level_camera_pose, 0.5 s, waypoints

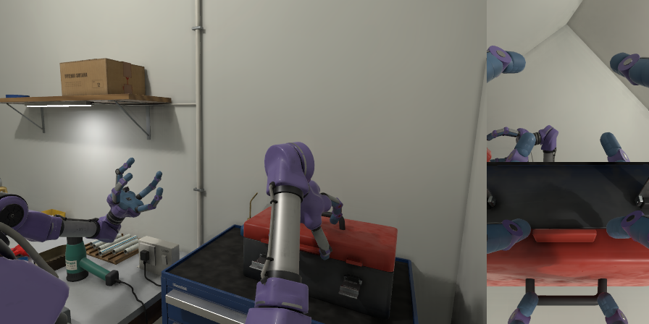R 179 295 734, 32 76 56, -35 -46 82, 123, tips 0 -71 180, 73 0 179, 0 72 179, -72 0 179. L -345 208 1006, 60 -79 -12, -72 -60 35, 136, tips 0 77 179, 78 0 179, 0 -78 179, -78 0 179. Camera 1433, 0 15 99, 100 -1 0
R545574433532576556465454582123t500500500i500500500m500500500r500500500 L414552501560421488428440535136t500500500i500500500m500500500r500500500

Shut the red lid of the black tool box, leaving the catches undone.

R538562422532576556465454582125t500499499i500501501m500499500 L414552501560421489428440535136t500501500i501500500m500500499
